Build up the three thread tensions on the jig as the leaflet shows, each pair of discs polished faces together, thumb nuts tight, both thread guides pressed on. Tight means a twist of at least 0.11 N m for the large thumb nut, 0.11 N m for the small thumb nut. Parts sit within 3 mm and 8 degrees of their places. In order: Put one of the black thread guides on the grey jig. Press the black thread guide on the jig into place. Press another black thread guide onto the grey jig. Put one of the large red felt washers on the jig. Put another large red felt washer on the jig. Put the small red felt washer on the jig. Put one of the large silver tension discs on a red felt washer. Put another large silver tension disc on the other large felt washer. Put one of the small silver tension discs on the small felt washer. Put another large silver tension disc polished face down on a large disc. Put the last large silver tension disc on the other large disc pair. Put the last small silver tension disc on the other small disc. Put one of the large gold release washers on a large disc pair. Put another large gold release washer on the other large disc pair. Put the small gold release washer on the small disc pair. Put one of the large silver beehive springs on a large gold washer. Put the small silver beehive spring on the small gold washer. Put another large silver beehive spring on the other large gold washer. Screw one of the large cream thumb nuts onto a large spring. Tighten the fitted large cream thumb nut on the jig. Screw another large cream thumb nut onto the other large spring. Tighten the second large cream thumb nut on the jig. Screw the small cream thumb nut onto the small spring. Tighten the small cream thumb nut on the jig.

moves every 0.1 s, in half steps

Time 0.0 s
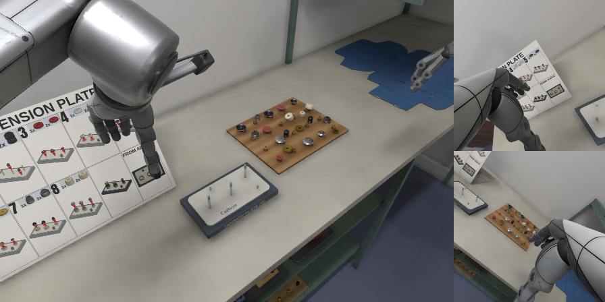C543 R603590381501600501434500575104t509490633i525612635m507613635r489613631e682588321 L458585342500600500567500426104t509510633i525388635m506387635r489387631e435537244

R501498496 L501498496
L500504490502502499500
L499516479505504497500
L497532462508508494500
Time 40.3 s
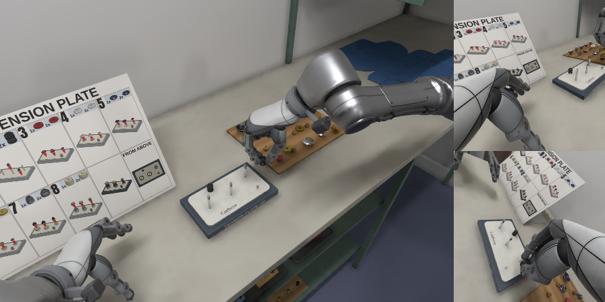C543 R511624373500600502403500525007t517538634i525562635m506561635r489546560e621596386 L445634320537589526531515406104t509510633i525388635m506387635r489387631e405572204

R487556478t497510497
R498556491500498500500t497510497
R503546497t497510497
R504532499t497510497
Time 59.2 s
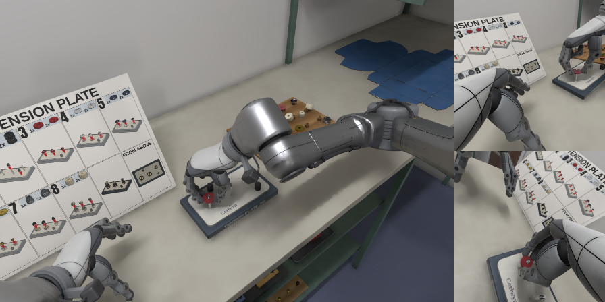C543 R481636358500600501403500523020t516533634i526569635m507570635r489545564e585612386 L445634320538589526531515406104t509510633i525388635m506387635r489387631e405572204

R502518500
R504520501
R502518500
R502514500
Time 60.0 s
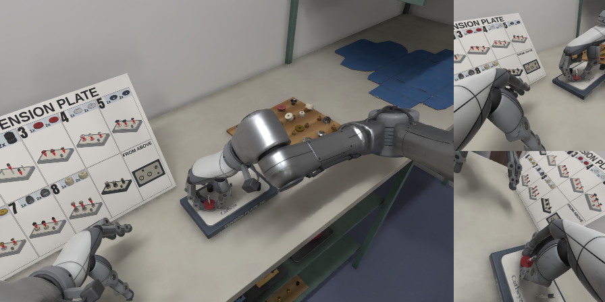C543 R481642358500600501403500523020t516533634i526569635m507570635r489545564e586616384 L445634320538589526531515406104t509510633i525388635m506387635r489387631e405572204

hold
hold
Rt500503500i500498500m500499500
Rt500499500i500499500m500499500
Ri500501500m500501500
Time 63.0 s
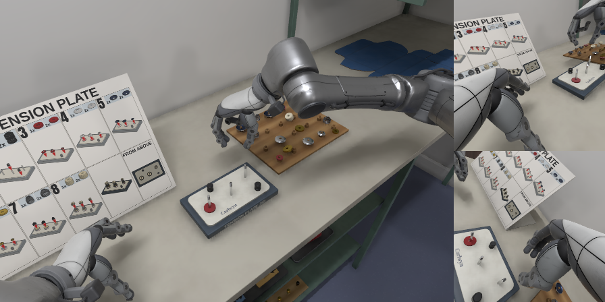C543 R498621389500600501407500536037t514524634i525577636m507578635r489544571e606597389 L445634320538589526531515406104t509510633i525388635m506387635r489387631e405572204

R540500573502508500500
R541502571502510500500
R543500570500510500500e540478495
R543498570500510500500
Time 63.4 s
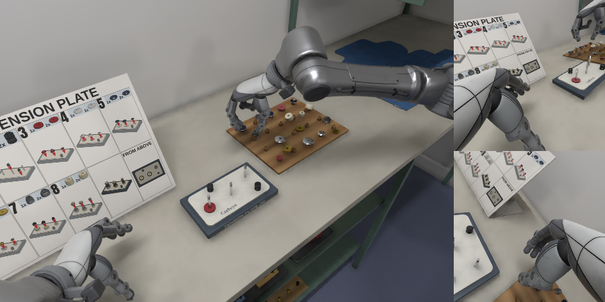C543 R506622404500600501409500542037t514524634i525577636m507578635r489544571e615593388 L445634320537589526531515406104t509510633i525388635m506387635r489387631e405572204

R541496569502510500500
R541496571502510500500
R538496573500510500500
R538496573500510500500
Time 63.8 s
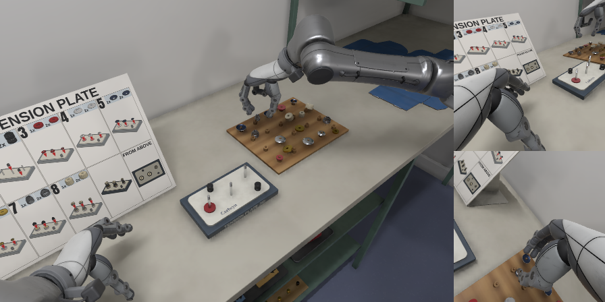C543 R514621417500600501412500547037t514524634i525577636m507578635r489544571e622589387 L446634320537589526531515406104t509510633i525388635m506387635r489387631e405572204

R540498573502510500500
R544498576502510500500
R544498574502508500500
R541498571500508500500
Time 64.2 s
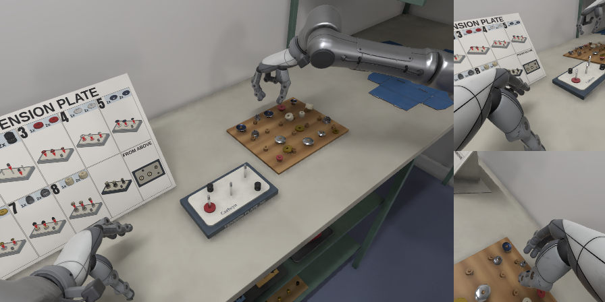C543 R522621433500600501415500553037t514524634i525577636m507578635r489544571e625587386 L446634320537589526531515406104t509510633i525388635m506387635r489387631e405572204

R539496569500510500500
R539496571502510499500
R541498571502510499500
R539504571502512500500
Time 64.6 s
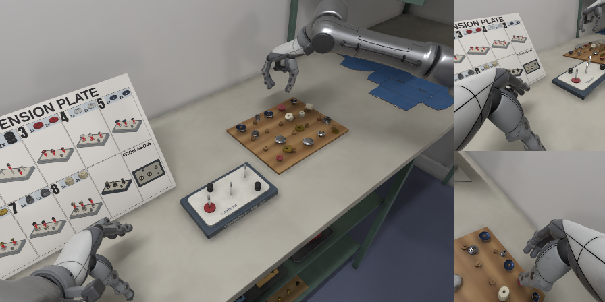C543 R531622450500600500419500559037t514524634i525577636m507578635r489544571e625586386 L446634320537589526531515406104t509510633i525388635m506387635r489387631e405572204

R531524561
R520548544502504499500
R509562521502502499500
R503562505
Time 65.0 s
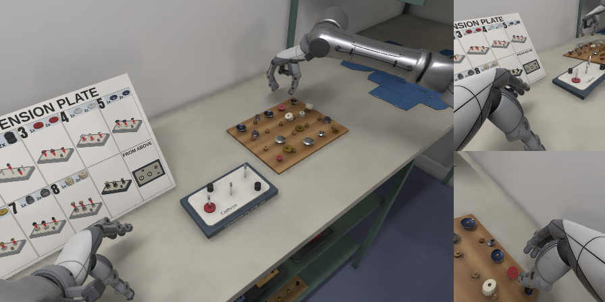C543 R535632459500600501421500562037t514524634i525577636m507578635r489544571e623589386 L446634320537589526531515406104t509510633i525388635m506387635r489387631e405572204

R501550496
R501534494
R501516494
hold
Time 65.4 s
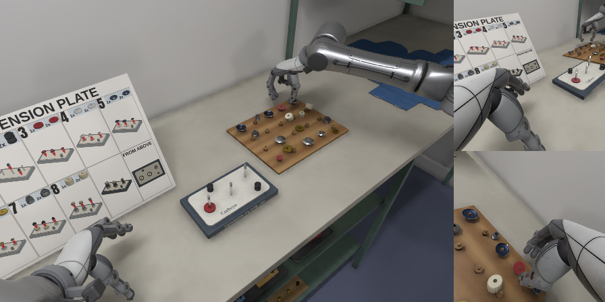C543 R535638458501600501421500562037t514524634i525577636m507578635r489544571e623593385 L446634320537589526531515406104t509510633i525388635m506387635r489387631e405572204

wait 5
R499496498
hold
hold
hold
R503502497
R503508497
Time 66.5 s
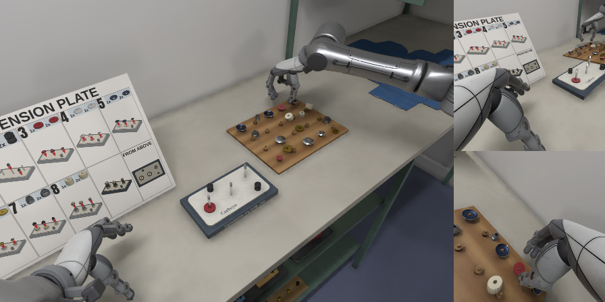C543 R535638458501600501421500562037t514524634i525577636m507578635r489544571e623593385 L446634320537589526531515406104t509510633i525388635m506387635r489387631e405572204

R503518497
R503526497
R503528497
R501522496
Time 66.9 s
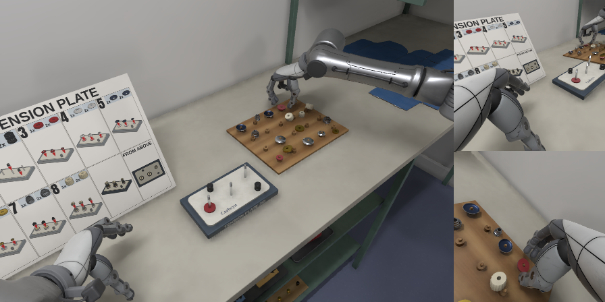C543 R536643458501600501422500562037t514524634i525577636m507578635r489544571e623596385 L446634320537589526531515406104t509510633i525388635m506387635r489387631e405572204

R499514498
R499510498
hold
hold
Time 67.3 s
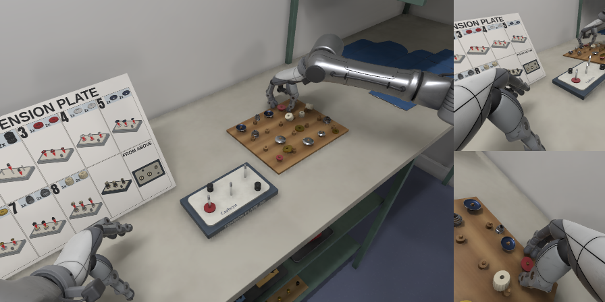C543 R535646458501600501421500562037t514524634i525577636m507578635r489544571e622597385 L446634320537589526531515406104t509510633i525388635m506387635r489387631e405572204

hold
Rt501504500i500496500m500497500
Rt501506500i500495500m500495500
Ri500494500
Rt501505500i500494500m500495500
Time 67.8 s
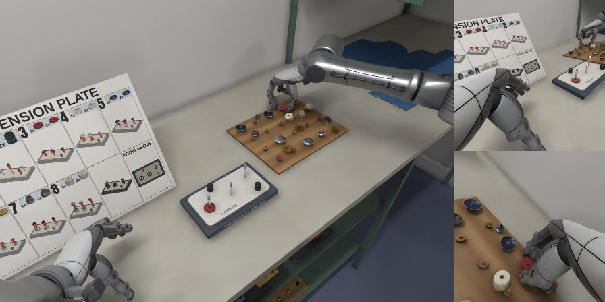C543 R535646458501600501421500562027t515529634i525572636m507573635r489544571e623597385 L446634320537589526531515406104t509510633i525388635m506387635r489387631e405572204

Rt501504500i500494500m500495500
Rt501504500i500494500m500495500
Rt500500499i500499500m499500500
Rt500505498i500498499m500499499r500500499
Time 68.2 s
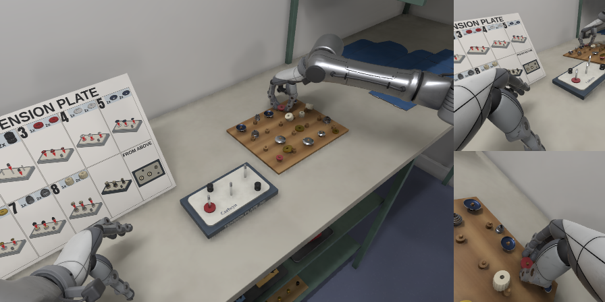C543 R535646458501600501421500562022t515531635i526568636m507570636r489544571e623597385 L446634320537589526531515406104t509510633i525388635m506387635r489387631e405572204

Rt501507498m500498499r500500497
Rt501506499i499497499
Rt500505499r500500497
Rt500505499r500500497
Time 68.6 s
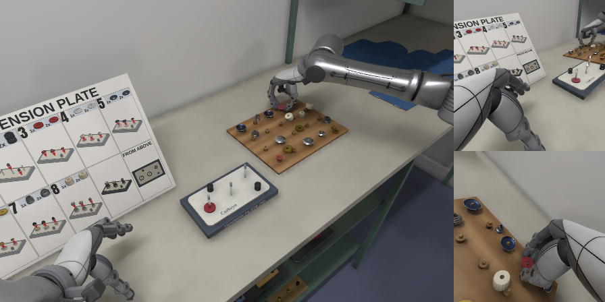C543 R535646458501600501421500562021t516532634i526568636m507571635r489544569e623597385 L446634320537589526531515406104t509510633i525388635m506387635r489387631e405572204

Rt500505499r500500497
Rt500505499i500497499r500500497
hold
R500490498t500505499r500501498
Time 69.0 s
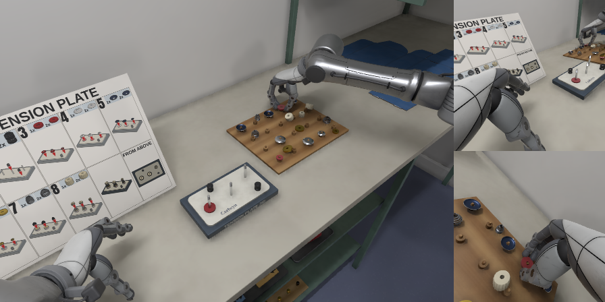C543 R535646458501600501421500562021t515532634i526568635m507570635r489544565e623597385 L446634320537589526531515406104t509510633i525388635m506387635r489387631e405572204

R502474499
R502450499
R500428498e498462510
R497418495
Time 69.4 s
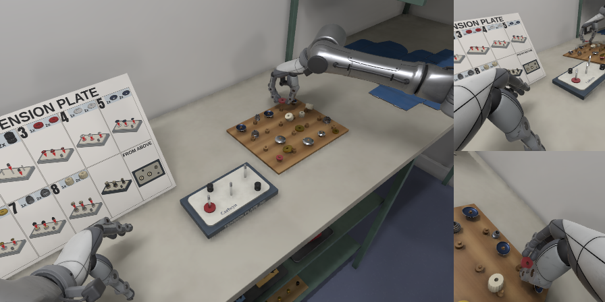C543 R535640458501600501422500562021t515532634i526568635m507570635r489545564e623593385 L446634320537589526531515406104t509510633i525388635m506387635r489387631e405572204

R496418491
R488432472498498500500
R479454448500492500500
R471476430500490500500
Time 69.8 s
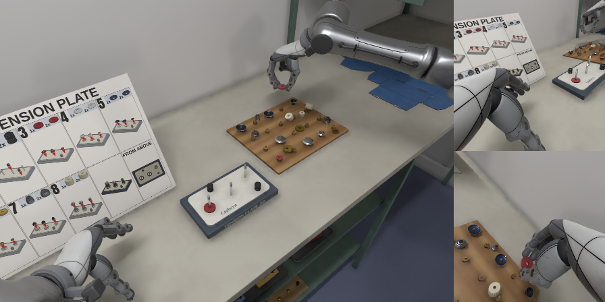C543 R533624453501600501420500560021t515532634i526568635m507570635r489545564e625586386 L446634320537589526531515406104t509510633i525388635m506387635r489387631e405572204

R467490422500488500500
R465494424498488500500
R465500424498490501500
R463500421498490501500
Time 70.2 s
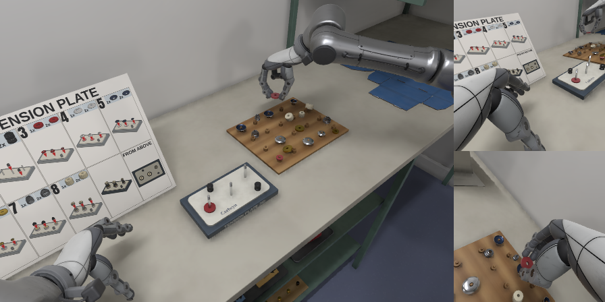C543 R526623437500600501416500554021t515532634i526568635m507570635r489545564e626587385 L446634320537589526531515406104t509510633i525388635m506387635r489387631e405572204

R464498417500490500500
R464496417500488500500
R464500419498488500500
R463502421498488500500
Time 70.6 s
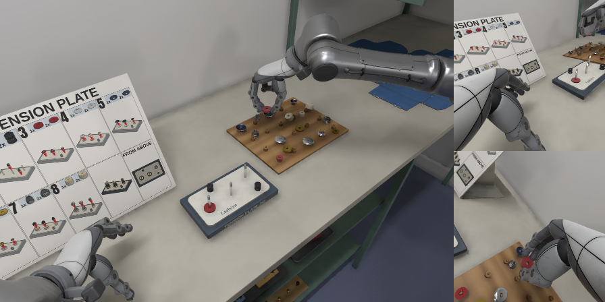C543 R518623421500600502412500547021t515532634i526568635m507570635r489545564e625589386 L446634320537589526531515406104t509510633i525388635m506387635r489387631e405572204

R467500422498490500500
R469498421500490502500
R470498419500490502500
R468498418498488500500
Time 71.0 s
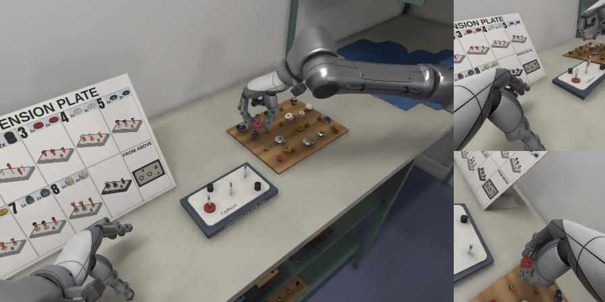C543 R511623405500600502409499541021t515532634i526568635m507570635r489545564e621592386 L446634320537589526531515406104t509510633i525388635m506387635r489387631e405572204

R467498422498488500500
R467496424500490500500
R469498421500490500500
R469498421498488500500
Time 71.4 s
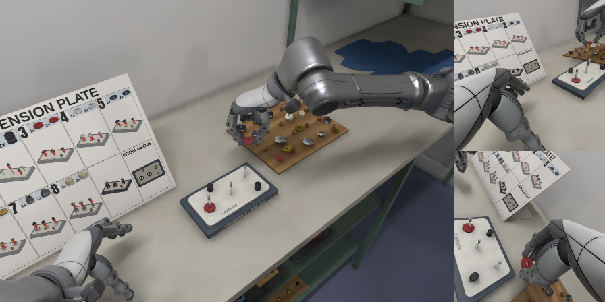C543 R505623391500600502406500535021t515532634i526568635m507570635r489545564e614596388 L445634320537589526531515406104t509510633i525388635m506387635r489387631e405572204

R468500418498488500500
R467500422500488500500
R465504424500488500500
R470514435498490501500
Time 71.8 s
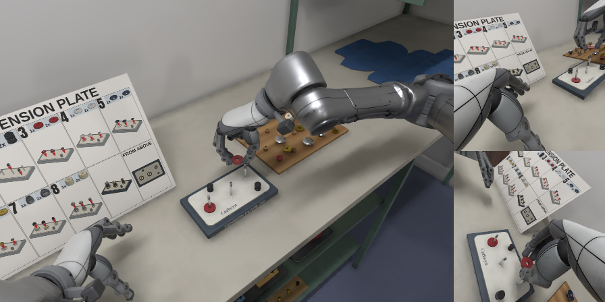C543 R497624373500600501403500526021t515532634i526567635m507570635r489545564e603600389 L445634320537589526531515406104t509510633i525388635m506387635r489387631e405572204

R479530452
R488538472500498500500
R496536489t500505499m500497498r500501500
R500524498
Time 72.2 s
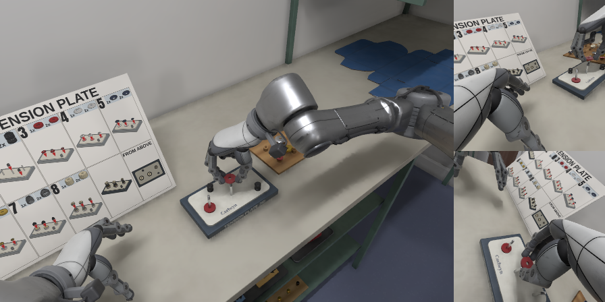C543 R493630366500600501403500523021t515532634i526567635m507570635r489545564e599606388 L445634320537589526531515406104t509510633i525388635m506387635r489387631e405572204

R502510500
hold
hold
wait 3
R504500499
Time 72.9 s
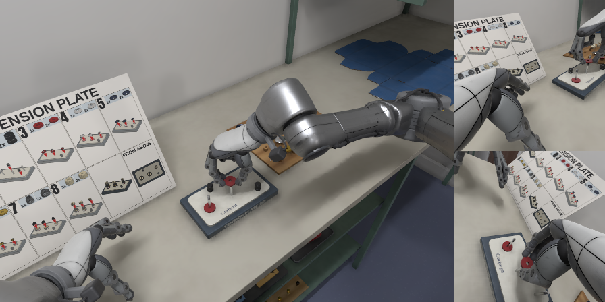C543 R493632366500600501403500523021t515532634i526567635m507570634r489545564e599607387 L445634320537589526531515406104t509510633i525388635m506387635r489387631e405572204

hold
hold
R500498500
hold
hold
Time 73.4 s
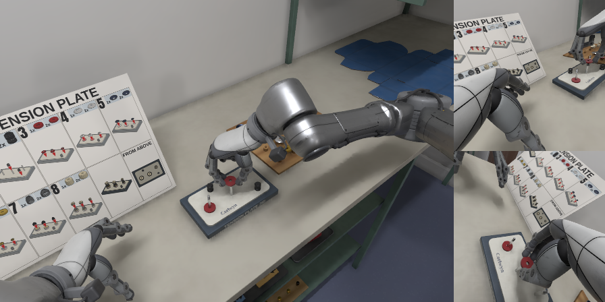C543 R493632367500600501403500523021t515532634i526567635m507570634r489545564e600607387 L445634320537589526531515406104t509510633i525388635m506387635r489387631e405572204

R502500499t500505499m500498500
Rt500505499
R502502499t500505499
R502504499t500505499m500497499
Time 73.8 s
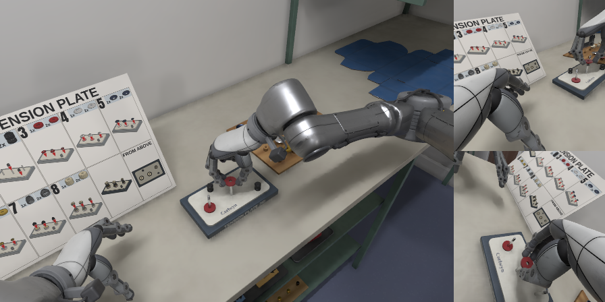C543 R493632366500600501403500523021t515532634i526567635m507570635r489545564e600607387 L445634320537589526531515406104t509510633i525388635m506387635r489387631e405572204

R504506501t500505499
R504506501t500505499
R502506500t500505499
R500504498t500505499
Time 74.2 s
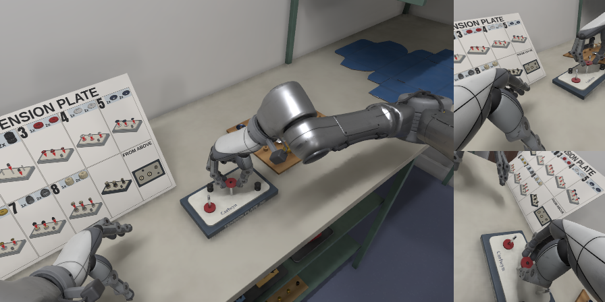C543 R494634367500600501403500523021t515532634i526567635m507570635r489545564e600608387 L445634320537589526531515406104t509510633i525388635m506387635r489387631e405572204

R502502499t500505499
R502500499t500505499
Rt500505499
Rt499505499
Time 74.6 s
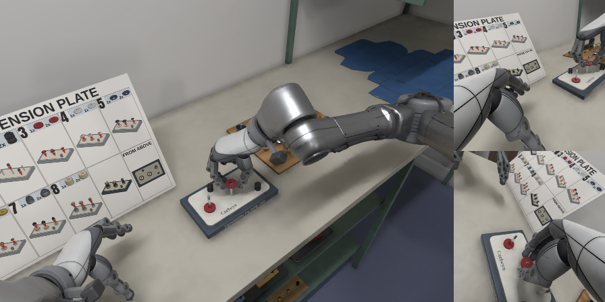C543 R494635367500600501403500523021t515532634i526567635m507570635r489545564e601609386 L445634320537589526531515406104t509510633i525388635m506387635r489387631e405572204

Rt500505499
Rt500505499
R502500500t500505499
R500504500t500505499
R500508498t499505499
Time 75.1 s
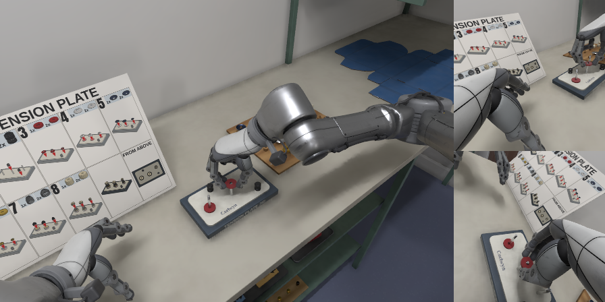C543 R494635367500600501403500523021t515532634i526567635m507570635r489545564e601609386 L445634320537589526531515406104t509510633i525388635m506387635r489387631e405572204

R500512498t499505499
R502516500t500505499
R504518501t500505499
R504518501t500505499
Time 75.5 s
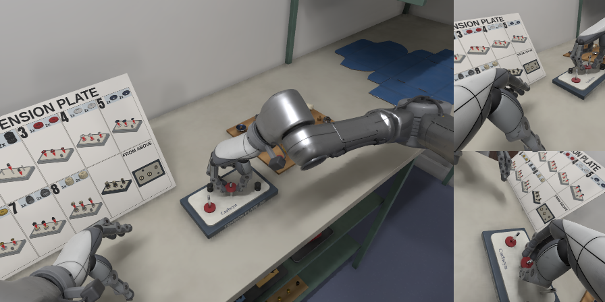C543 R494638367500600501403500523021t515532634i526567635m507570635r489545564e601611385 L445634320537589526531515406104t509510633i525388635m506387635r489387631e405572204

R502516500t500505499
R502514500t499505499
R500510500t499505499
R500508498t499505499
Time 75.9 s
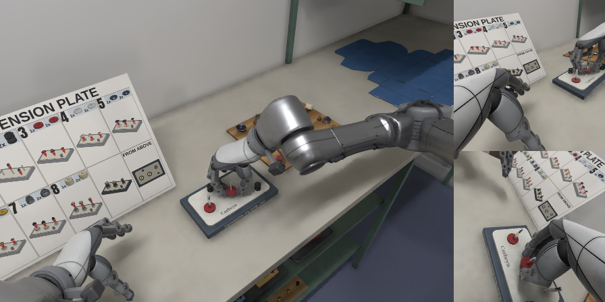C543 R494641367500600501403500523021t515532634i526567635m507570635r489545564e602613384 L445634320537589526531515406104t509510633i525388635m506387635r489387631e405572204

Rt500505499
Rt500506499m500498500
Rt500506499
Rt500506499
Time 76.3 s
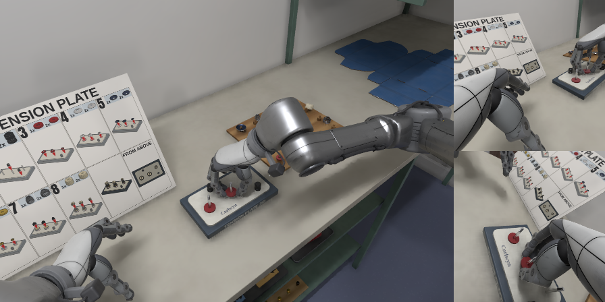C543 R494642367500600501403500523021t515532634i526567635m507570635r489545564e602613384 L445634320537589526531515406104t509510633i525388635m506387635r489387631e405572204

Rt500504499i499498500m500498499
Rt500501500i500499500m500499500
Rt500499500i500501500m500501500
hold
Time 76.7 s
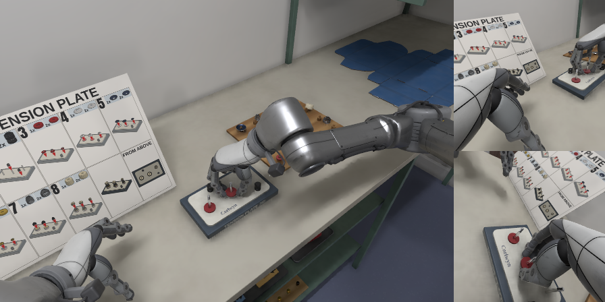C543 R493642367500600501403500523022t515531635i526568636m507570635r489545564e602613384 L445634320537589526531515406104t509510633i525388635m506387635r489387631e405572204

Rt500499500i500501500m500501500
Rt500499500i500501500m500501500
Rt500497500i500504500m500503500
Rt499494500i500507500m500506500r500499502
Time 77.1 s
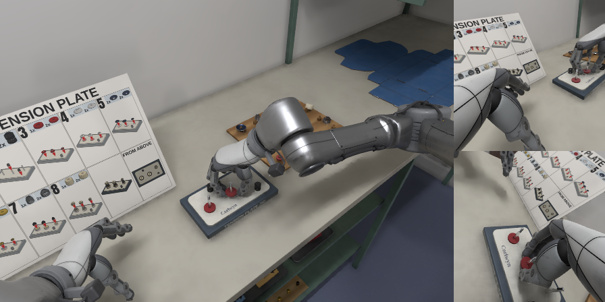C543 R493642367500600501403500523025t515529635i526570635m507572635r489545564e602613384 L445634320537589526531515406104t509510633i525388635m506387635r489387631e405572204

Ri500507500m500505500r500498505
Rt500497500r500499505
Rr500499505
Rm500504501
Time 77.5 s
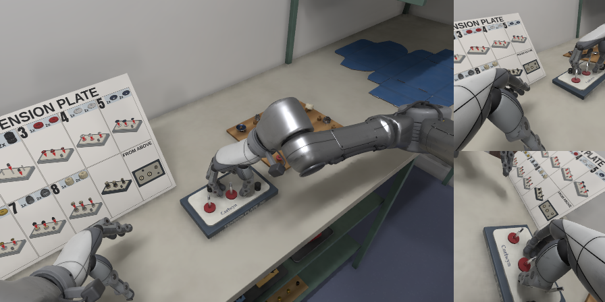C543 R494642367500600501403500523035t514525635i526576635m507574635r489544569e602613384 L446634320537589526531515406104t509510633i525388635m506387635r489387631e405572204

hold
Rm499505501r500500501
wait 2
R500484500m500505501
R500466500
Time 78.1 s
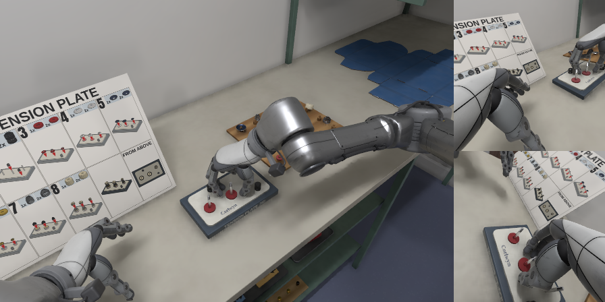C543 R494641367500600501403500523036t514524635i526577635m506577636r489543571e602613384 L446634320537589526531515406104t509510633i525388635m506387635r489387631e405572204

R500444498
R504430499m501498499
R513424507
R521430517t501503500i500498500m500497500
